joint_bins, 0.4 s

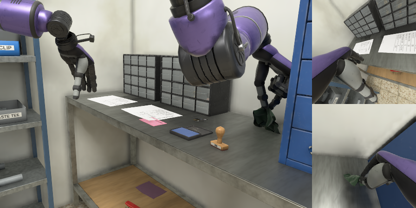R joints 15 23 20 87 -11 -92 57, 643 -850 1001, -1 9 -100, 12 -99 -9, 0, tips 27 71 215, 29 96 217, 12 78 110, -18 75 98, -39 73 89. L joints 63 13 -92 88 25 -75 85, 764 -25 1008, 0 0 -100, -100 0 0, 168, tips 26 19 216, 37 -182 218, 7 -183 219, -22 -184 213, -49 -181 180. Torso joints 794. Camera -349 -502 1207, 97 11 -22, 11 -99 1

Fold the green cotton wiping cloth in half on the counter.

138 131 137 126 149 106 117 1 128 128 128 128 128 128 128 128 128 128 128 128 128 128 128 128 128 128 128 128 128 128 255 128 128 128 128 128 128 128 128 128 128 128 128 128 128 128 127
